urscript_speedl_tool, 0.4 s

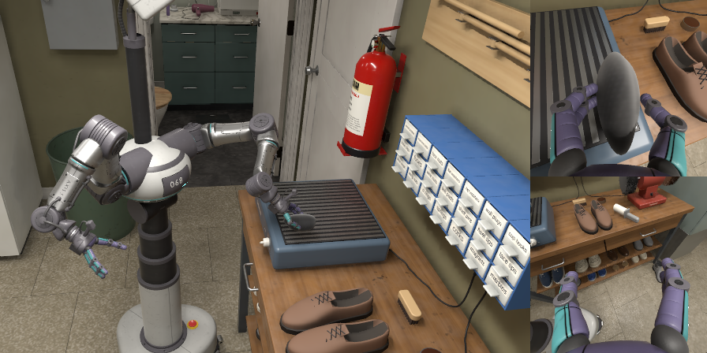R -307 761 803, 84 50 -20, -20 -5 -98, 83, tips 0 -50 96, 8 49 97, -8 49 97. L 158 863 1115, 75 65 -13, -17 0 -99, 43, tips 0 29 96, 8 -26 97, -8 -25 96. Camera 1026, 3 54 84, 100 -6 0

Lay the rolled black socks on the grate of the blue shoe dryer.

speedl(in_tool([0.000, 0.000, 0.000, 0.00, 0.00, 0.00]), a=5) # right
rq_move(0) # right
set_thumb([0.000, 0.000, 0.000]) # right
set_index([0.000, 0.000, 0.000]) # right
set_middle([0.000, 0.000, 0.000]) # right
speedl(in_tool([0.022, -0.207, 0.036, -0.16, -0.01, 0.13]), a=5) # left
rq_move(169) # left
set_thumb([0.000, 0.000, 0.000]) # left
set_index([0.000, 0.000, 0.000]) # left
set_middle([0.000, 0.000, 0.000]) # left
